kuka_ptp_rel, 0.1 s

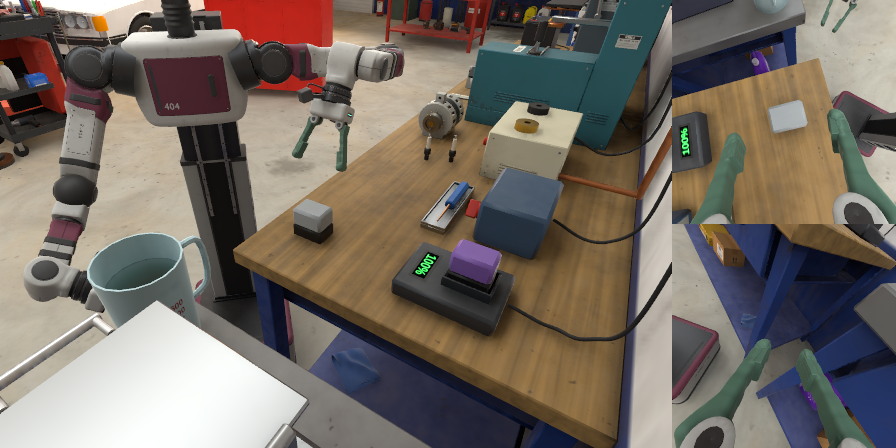R joints 25 18 43 -101 83 -121, 463 -121 791, 5 86 -51, 98 5 18, 34. L joints 12 89 119 -80 71 -12, 371 275 1063, 36 -34 -87, -70 -71 -1, 100. Torso joints 755. Camera 1132 156 1453, -79 16 -59, 20 98 0

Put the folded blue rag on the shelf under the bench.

R: PTP_REL {A1 -0.15, A2 0.04, A3 0.28, A4 0.05, A5 0.04, A6 0.08}
L: PTP_REL {A1 -0.20, A2 0.41, A3 0.22, A4 0.19, A5 -0.41, A6 0.09}
